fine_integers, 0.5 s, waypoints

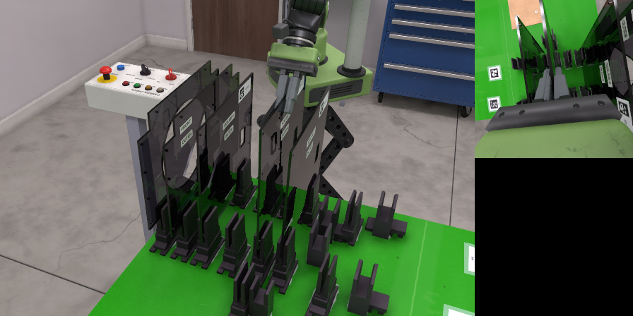R 377 532 368, 39 40 -83, 71 -71 0, 9. Camera 790 1294 832, -31 -76 -57, -93 38 0
37685,53213,36787,-25924,-10730,-7923,925

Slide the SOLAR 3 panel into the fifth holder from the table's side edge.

37235,53499,33524,-26019,-10823,-7982,3426
